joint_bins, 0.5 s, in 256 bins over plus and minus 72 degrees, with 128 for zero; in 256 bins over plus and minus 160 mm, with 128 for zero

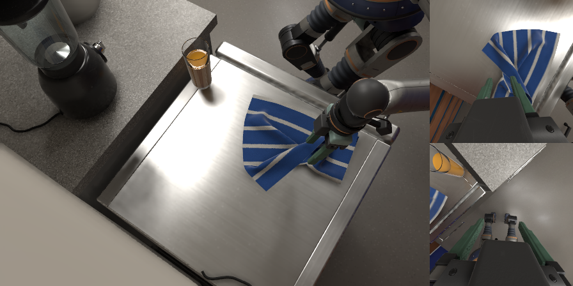R joints 107 5 -74 77 -77 111 -103, 410 16 256, 0 0 -100, 0 -100 0, 80. L joints -47 73 64 104 85 -92 -14, 341 536 102, 28 -4 -96, -22 -98 -3, 40. Torso joints 312. Camera 550 845 941, 0 -41 -91, -98 19 -9

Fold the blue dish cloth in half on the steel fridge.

128 128 128 128 128 128 128 255 118 181 95 74 159 146 171 128 129
